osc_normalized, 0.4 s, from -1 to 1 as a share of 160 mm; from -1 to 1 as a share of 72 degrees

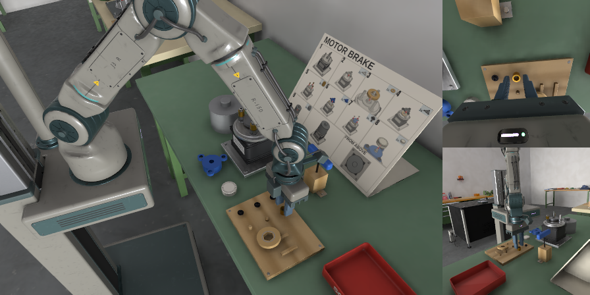R 487 -237 44, 0 1 -100, 16 -99 -1, 28. Base. Camera 247 -672 737, 15 70 -70, 95 -29 -8

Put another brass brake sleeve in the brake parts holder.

[-0.016, 0.346, 0.365, 0.000, 0.000, 0.000, 0.49, 0.000, 0.000, 0.000]
